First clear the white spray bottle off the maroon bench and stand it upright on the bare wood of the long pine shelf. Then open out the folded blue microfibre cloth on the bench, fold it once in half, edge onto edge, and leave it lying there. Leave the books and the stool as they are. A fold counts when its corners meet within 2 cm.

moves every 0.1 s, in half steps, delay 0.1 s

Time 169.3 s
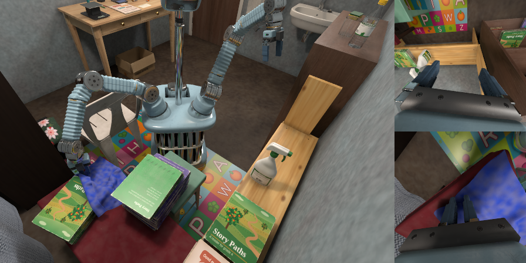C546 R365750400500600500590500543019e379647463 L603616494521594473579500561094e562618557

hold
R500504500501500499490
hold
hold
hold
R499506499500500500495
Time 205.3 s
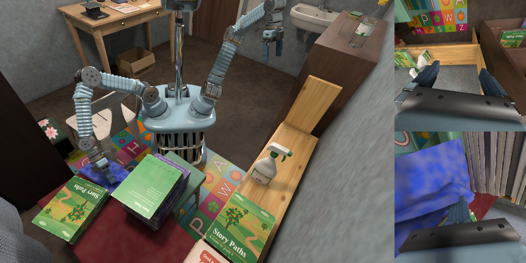C546 R410739382550571450558430459002e377645468 L603616494521594473579500561094e561618557

R504490504499478530500
R504490504500478528500
R504492504500478528500
R507494504500476528500
R509496506500474528500
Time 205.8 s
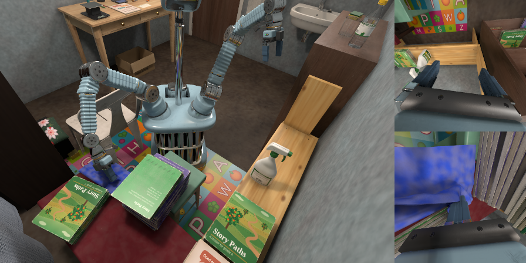C546 R411735383539582458581448473002e387636466 L603616494521594473579500561094e561618557

R509496506500472525500
R510498507500472525500
R510498507502472524500
R510498507502474524500
R507498507500472525500
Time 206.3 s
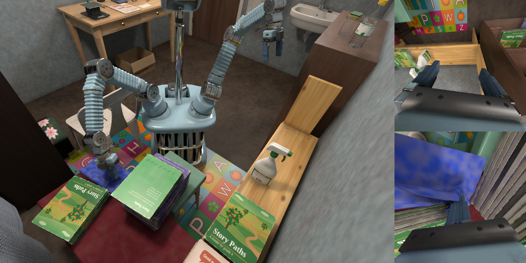C546 R414733385528590467595468495002e395631465 L603616494521594473579500561094e561618557

R509498506500472525500
R509496506500472525500
R509498506500474525500
R507498507499472524500
R507502507499472524500
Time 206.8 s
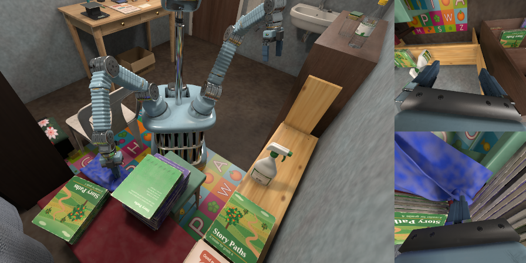C546 R416732387515595472598490519002e402628464 L603616494521594473579500561094e561618557

R509506508497472523500
R511508508499472521500
R511510511497470520500
R511514514496470521500
R511514514496470521500
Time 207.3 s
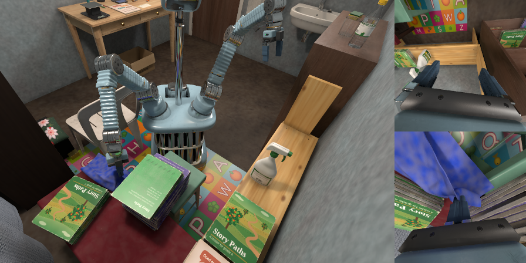C546 R419732390503596473589510544002e408625464 L603616494521594473579500561094e561618557

R511512511496470521500
R511512511496470521500
R513514513496470521500
R511516511493470521500
R509520511490474521500
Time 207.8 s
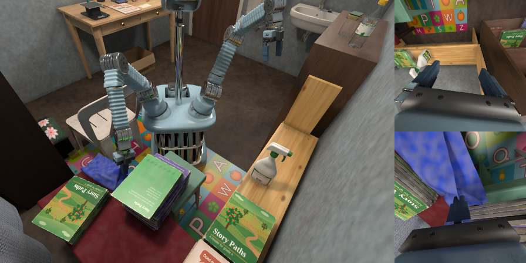C546 R422735393492595468571528565002e414623464 L603616494521594473579500561094e561618557

R507524510489478520500
R506526508489482517500
R504524510489486514500e549494498
R503524511487486513500e510500496
R503526508486486514500e479508490
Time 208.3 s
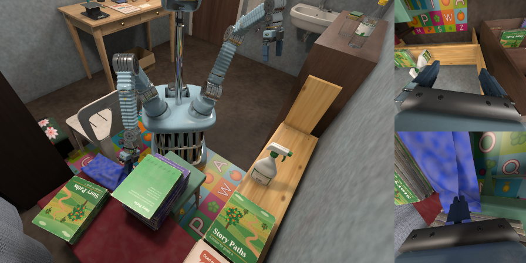C546 R425740397484589458552544574002e428621462 L603616494521594473579500561094e561618557

R504524504486488511500e474510489
R506518503489490509500
R504510501493494504500
hold
hold
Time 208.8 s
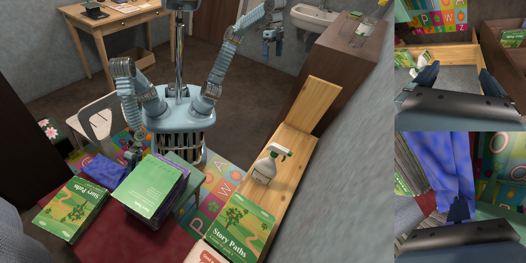C546 R426744398481583447540556573002e424624459 L603616494521594473579500561094e561618557

hold
R501512496
R506518494
R507520493
R506518494500498500511
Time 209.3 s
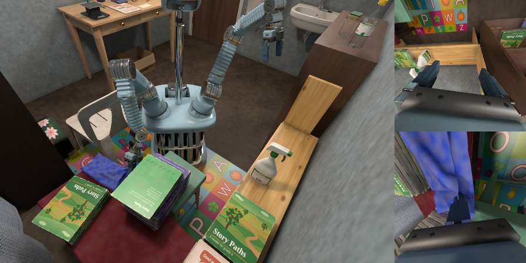C546 R427746398481583447540556573002e424625457 L603616494521594473579500561094e561618557

R503510497
R501502501500500500518
R503494506
R503492508
R504488516506502497500
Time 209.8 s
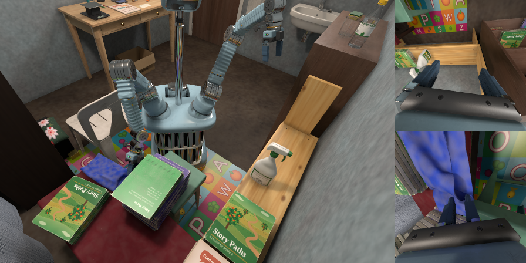C546 R428746398481583447540556573024e425626456 L603616494521594473579500561094e561618557

R506484523513504493500
R507478530517508491500
R504476530520512489503
R496476524518518487500
R487476516517522486500
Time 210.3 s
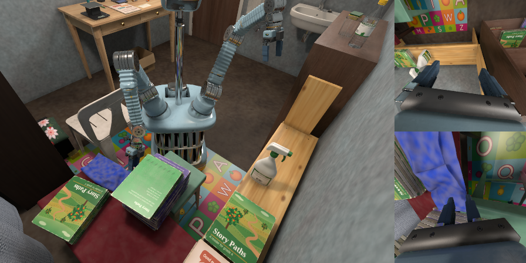C546 R429740405484590459549544576027e427620465 L603616494521594473579500561094e561618557

R479478513517526486500
R476478513517530486500
R477478514517530486500
R479476513517530486503
R477478511517530486500
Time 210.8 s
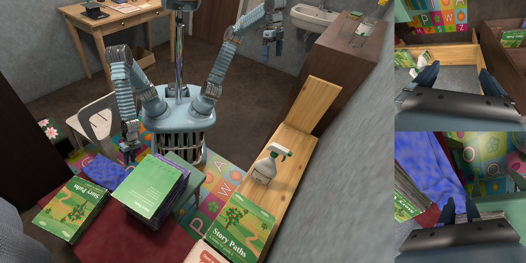C546 R424733409488596475571526566028e418617472 L603616494521594473579500561094e561618557

R477480511517530486500
R477484511514532489500
R477488509510534490500
R476494507507534493500
R476498507506536494500
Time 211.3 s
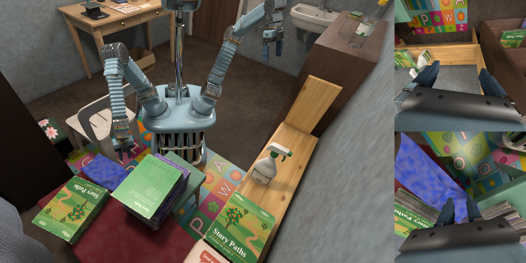C546 R419727412493599489589511544030e413617476 L603616494521594473579500561094e561618557

R477498506504536496500
R477498506503536497500
R477500506501536496500
R477500506503536494500
R476500507504536496500
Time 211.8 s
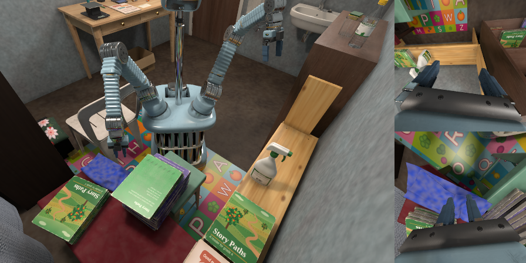C546 R413726414495600493599506514030e411617477 L603616494521594473579500561094e561618557

R477498506504536496500
R479498507504536496500
R477500506504536496500
R477500506503534497500
R480500506501534496500
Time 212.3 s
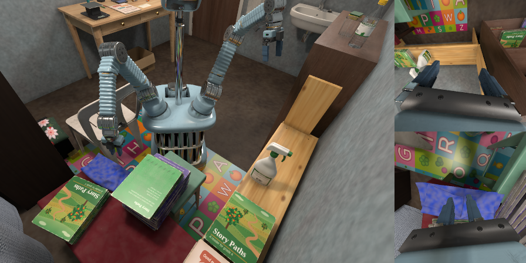C546 R408725417497600498598502481030e410617478 L603616494521594473579500561094e561618557

R482500504501532496500
R483500503503528497500
R486500503503520497500
R490502501501512499500
R494504500501506499500
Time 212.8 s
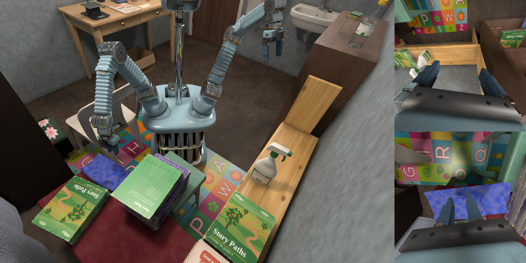C546 R404724418500600500591500458030e409617479 L603616494521594473579500561094e561618557

hold
hold
hold
R480518500500502500500
R460534503500506500500
R443550506500510500500
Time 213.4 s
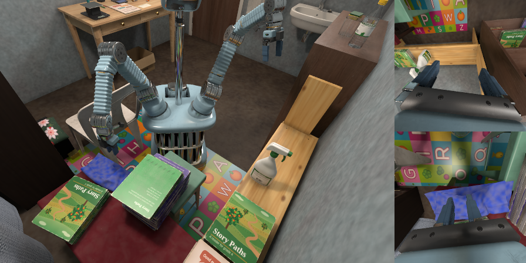C546 R402725418500600500590500456030e408617478 L603616494521594473579500561094e561618557

R436554505500510500503
R434556505500510500500
R438556506500510500500
R453554505
R467552502
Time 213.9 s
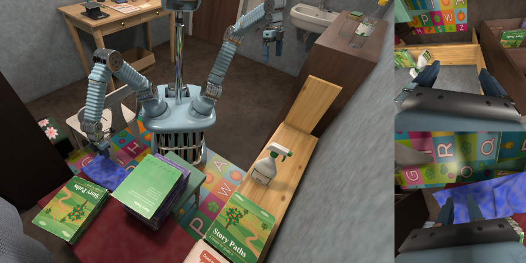C546 R387738420501600500586500449033e404622470 L603616494521594473579500561094e561618557

R482544499
R489538497
R494534497
R497530497
hold
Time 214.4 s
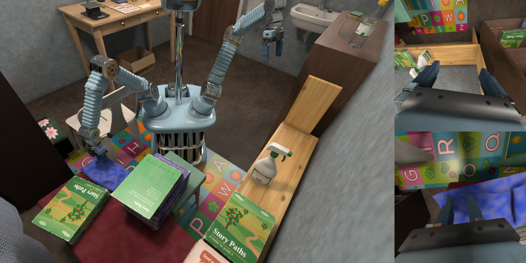C546 R382748421500600500585500448033e402628464 L603616494521594473579500561094e561618557

R500508500
R500504500500500500497
R499506499500500500490
hold
hold
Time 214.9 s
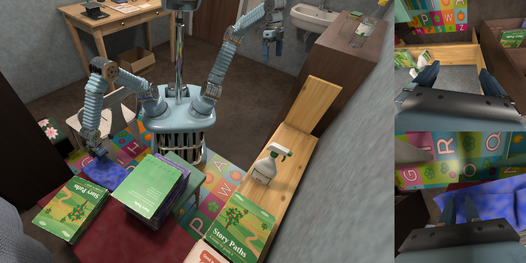C546 R382750421500600500585500448023e401629463 L603616494521594473579500561094e561618557

hold
R499504499500500500492
hold
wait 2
R499504499500500500493
hold
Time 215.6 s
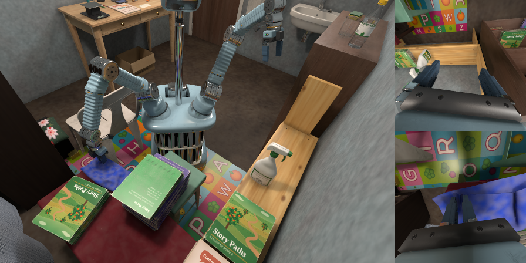C546 R382750421500600500585500448016e401629463 L603616494521594473579500561094e561618557

hold
hold
R499506499500500500495
hold
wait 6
R493498501
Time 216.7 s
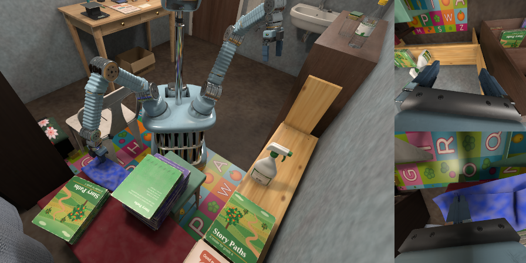C546 R382750421500600500585500448003e401629463 L603616494521594473579500561094e561618557

R486492506
R476492510
R470496513
R469502514
R470504513
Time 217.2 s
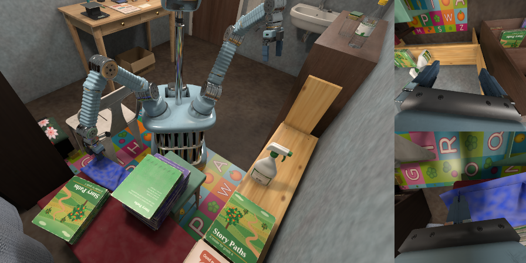C546 R377748423500600500585500448003e400628465 L603616494521594473579500561094e561618557

R473508510
R477512509
hold
R494506500
hold
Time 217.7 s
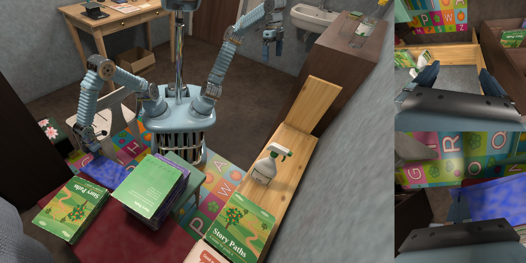C546 R372749426500600500585500448003e397629466 L603616494521594473579500561094e561618557

hold
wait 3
R499502501506500506500
R500496503509500511500
R501492504513500521500
R501490504516500527500
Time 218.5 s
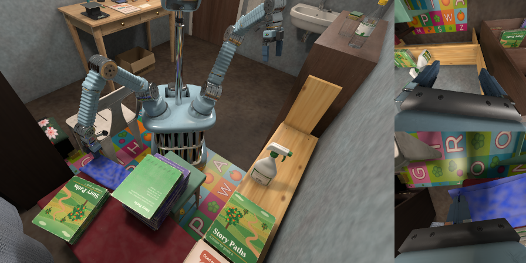C546 R372748426495600503585506448003e399628465 L603616494521594473579500561094e561618557

R504494501516500527500
R503498500514500523500
R504500499511500517500
R501500499507500513500
hold
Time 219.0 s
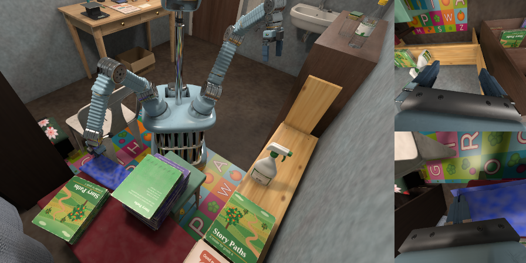C546 R374746427476596515582528450003e411627459 L603616494521594473579500561094e561618557

hold
R499506499501500501500
hold
R500504497
hold
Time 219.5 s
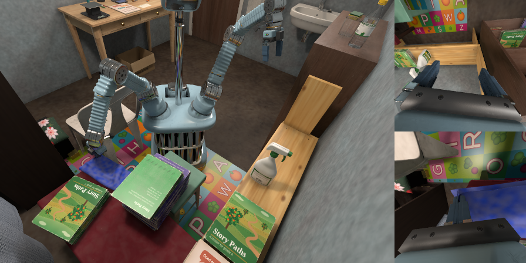C546 R374746427474595516581531450003e413628457 L603616494521594473579500561094e561618557

R499504499500500500517
hold
hold
hold
R499502499501500499520
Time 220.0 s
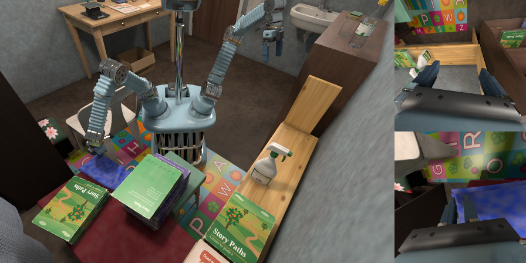C546 R374746427473595516581531450020e414628457 L603616494521594473579500561094e561618557

R499500499
R500488500
R499472501
R504460501497498494500
R516460496493494487500
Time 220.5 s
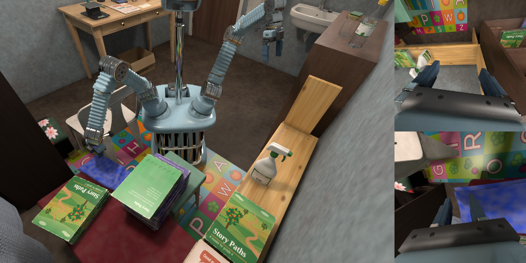C546 R374741428474595516581530450040e413626460 L603616494521594473579500561094e561618557

R528460491491490480496
R535462487488486475500
R545460483487484473497
R551460480486484472500
R562466474490484476500
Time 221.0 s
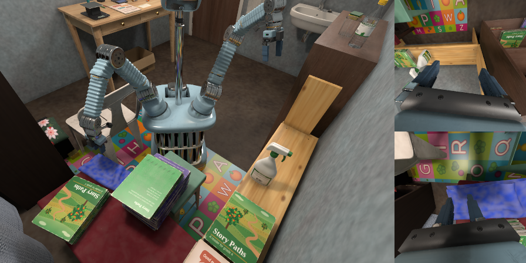C546 R383730425492600504590509458034e408619475 L603616494521594473579500561094e561618557

R575480464496488487500
R583492458499490496500
R583496458500490497500
R572496464501492499500
R552498473500494500500
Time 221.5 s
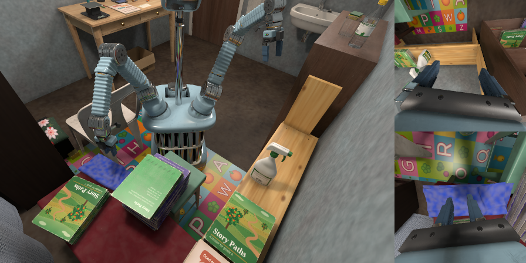C546 R403725416500600500595500468034e410617477 L603616494521594473579500561094e561618557

R532500481
hold
hold
hold
R497506497499492499500
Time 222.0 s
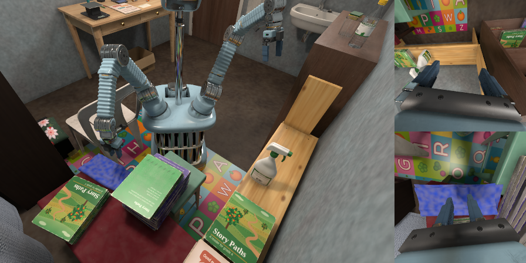C546 R408724413500600500595500470034e412617474 L603616494521594473579500561094e561618557

R494508494497484497497
R493512493496476496500
R490514493491470494500
R487516493490466496500
R487516493490464496500
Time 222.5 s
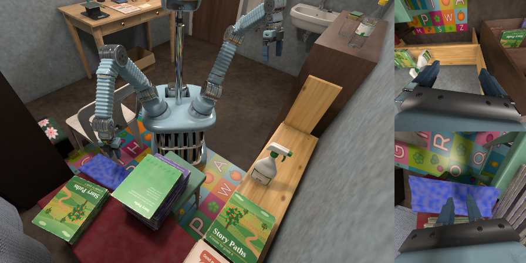C546 R407726412503600495599496489031e411618475 L603616494521594473579500561094e561618557

R490516493491464494500
R489516492490464493500
R489516492490464493500
R490516493490464493500
R490516493490464493500
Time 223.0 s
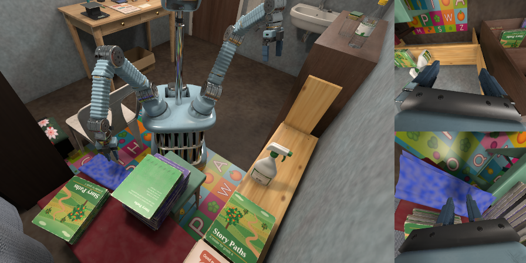C546 R404729410511599489597492522031e406619475 L603616494521594473579500561094e561618557

R487516493489462494500
R489516494490462496500
R490514493491464494500
R490514493491464494500
R489516494489464494500
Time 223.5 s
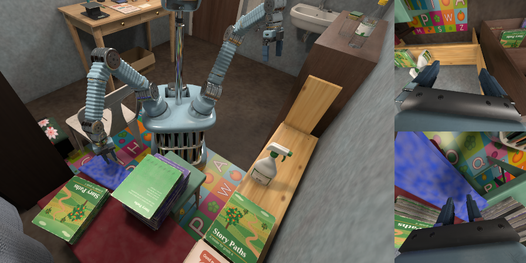C546 R402732409520597485584491553031e402622474 L603616494521594473579500561094e561618557

R490516496489464494500
R489516494490464493500
R490516493491462494500
R489516494491462494500
R490516496489464494500
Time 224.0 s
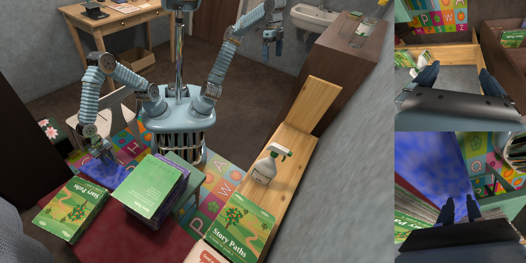C546 R400735408530594485561493579031e396626472 L603616494521594473579500561094e561618557

R490514496489464494500
R490516496490464493500
R490516496491464494500
R494522494491470494500
R501528493494474494500
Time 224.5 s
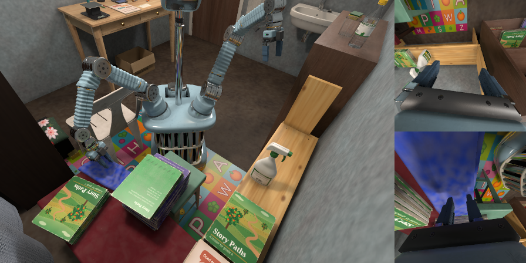C546 R397738407539591488532499595031e390631469 L603616494521594473579500561094e561618557

R508538494499480493500
R514542491499484493500
R518536493497490494500
R521526493499494496500
R525516491500496497500
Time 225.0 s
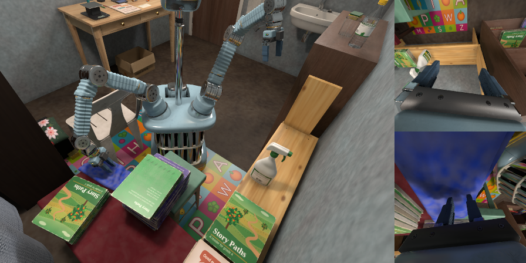C546 R401747405546589492518500598031e386638464 L603616494521594473579500561094e561618557

R525510491
R525504491
R524504493
R523504491
R523504491
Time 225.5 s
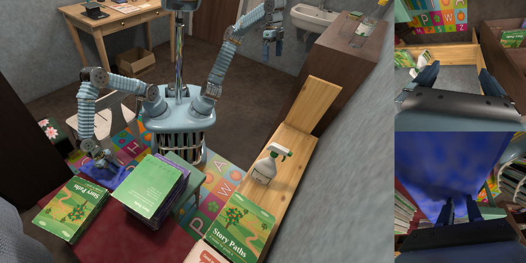C546 R407748404546588492516500599031e388639461 L603616494521594473579500561094e561618557

R523504491
R523504494
R523504494
R521504493
R521504493e518488496
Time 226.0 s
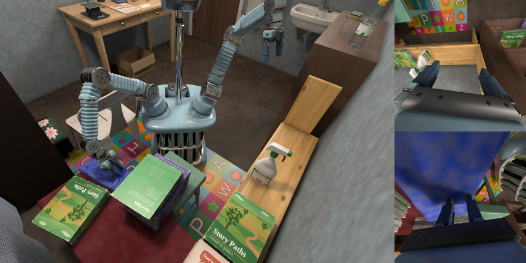C546 R413748402546588492517500599031e390639460 L603616494521594473579500561094e561618557

R521502493e520488497
R524502493e514490500
R521504493
R511504494
R504504496
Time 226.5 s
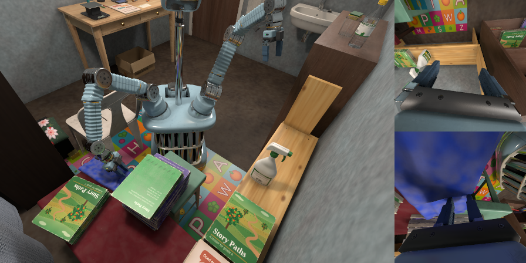C546 R419748400546588492516500599031e393639458 L603616494521594473579500561094e561618557

hold
hold
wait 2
R501486499501504504500
R503470497501510507500
R504470496501516507500
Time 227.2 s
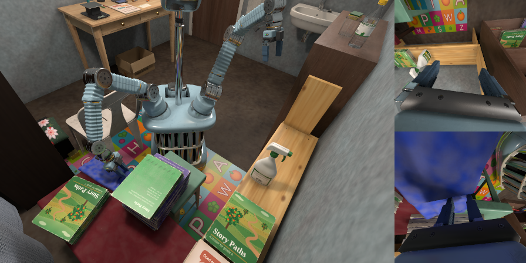C546 R420747400545589492518500598031e394638458 L603616494521594473579500561094e561618557

R500480494504524507503
R497488492504530507500
R497490492504534507500
R497490492506536506500
R497490492506536506500
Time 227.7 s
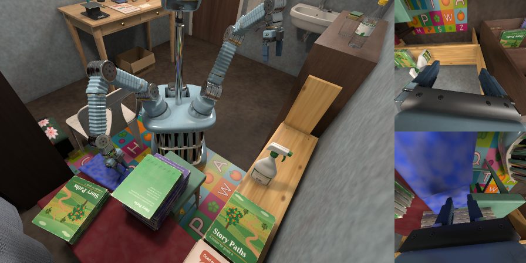C546 R420740399537592485539499592034e399631462 L603616494521594473579500561094e561618557

R497492492504536507500
R496490490504536507504
R496490493504538507500
R496492493504536507504
R494492492504536507500
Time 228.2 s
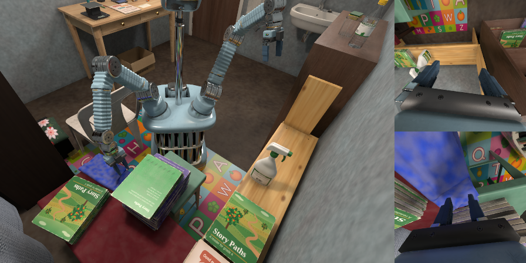C546 R419737397525594479567498574038e405626464 L603616494521594473579500561094e561618557

R494492492506536506500
R496496493506536506500
R496500493504536504500
R496504496504538501500
R494504494503538500503
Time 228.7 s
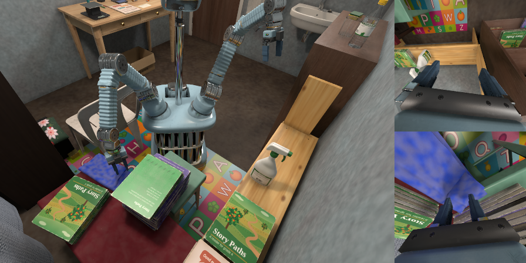C546 R418734395513596476588500548040e413623464 L603616494521594473579500561094e561618557

R494506494503536500500
R494506494504536501500
R496508496504538501500
R496506496503538500500
R496506496503536500500
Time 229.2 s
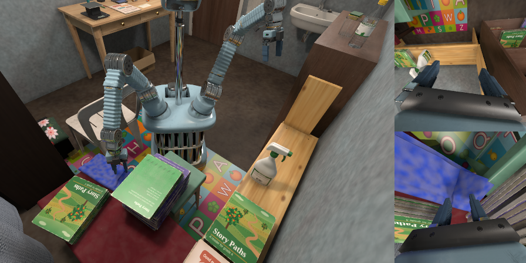C546 R417735395505597476599499516043e420622463 L603616494521594473579500561094e561618557

R494506494503536500500
R494506494504538501500
R493508496504536501503
R496506496501532501500
R496506496501528501500e540498500
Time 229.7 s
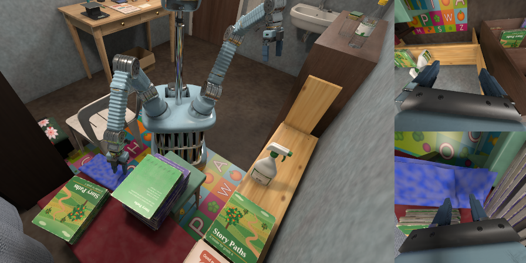C546 R416735394497598479598499483046e428623460 L603616494521594473579500561094e561618557

R497506497503520500500
R497504497503512500500
R499504499500506500500
hold
R499506499
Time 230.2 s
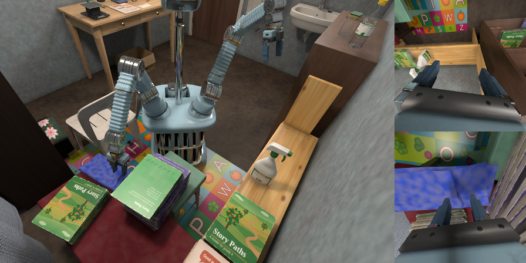C546 R416736394493598480594500467046e434623459 L603616494521594473579500561094e561618557

hold
R499504499
R494512500503504500506
R487530502504512499500
R482546502504516499508
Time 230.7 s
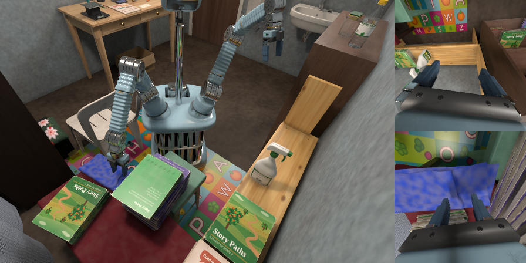C546 R415736394493598481594500466052e434624458 L603616494521594473579500561094e561618557

R477550503504518499500
R482544502503514497500
R489536500501508499500
R494528500
R499526499
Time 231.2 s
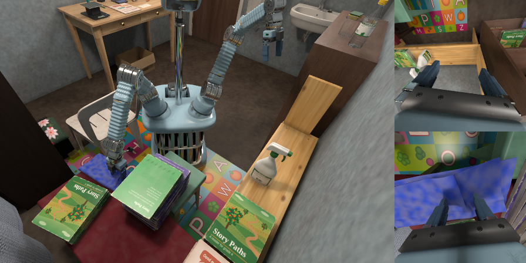C546 R411747395492599485589500454060e433629451 L603616494521594473579500561094e561618557

R499522499
hold
R501506499500500500504
R503506497
R506506494500500500508
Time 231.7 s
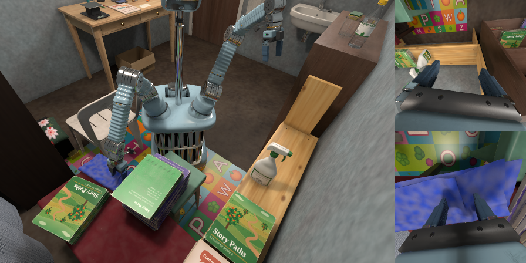C546 R412750395492598485589500454064e433631449 L603616494521594473579500561094e561618557

R506504494
R506504494500500500507
R507506496
R508506494500500500507
R508506494
